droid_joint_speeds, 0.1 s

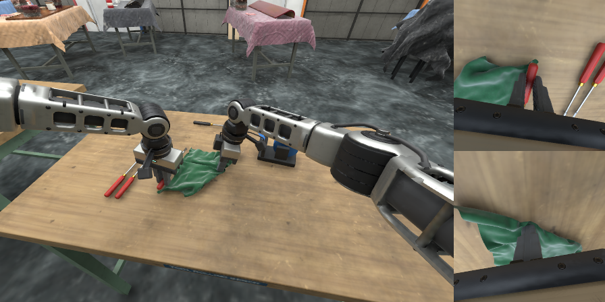R joints 73 0 -84 44 89 -73 -52, 538 43 866, -6 28 -96, -100 -6 4, 0. L joints 98 36 -121 94 89 -68 45, 466 204 883, 3 12 -99, 23 97 12, 13. Torso joints 443. Base. Camera 122 4 1322, 73 3 -68, 5 -100 0

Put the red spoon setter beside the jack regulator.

[0.00, 0.00, 0.00, 0.00, 0.00, 0.00, 0.00, 1.00, 0.00, 0.03, 0.00, -0.01, -0.01, 0.00, -0.03, 0.94, 0.000, 0.000, 0.000, 0.00]
